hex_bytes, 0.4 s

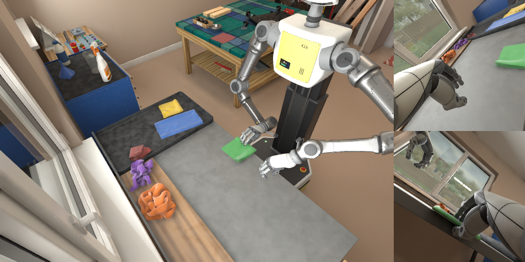R 218 1051 898, -70 50 -51, -40 -87 -30, 18, tips 15 30 134, 25 64 136, 6 66 136, -12 68 131. L 278 937 613, -18 98 0, 98 18 3, 30, tips 15 -28 134, 25 -74 135, 7 -74 135, -11 -74 131. Base. Camera 1061, -5 72 70, 100 7 0

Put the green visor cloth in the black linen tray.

80C8067F3800800800F6380A8428018017A57FC8007BE7F98007B0801800800800800800800B3F800800800800800800800800800800800800800800800
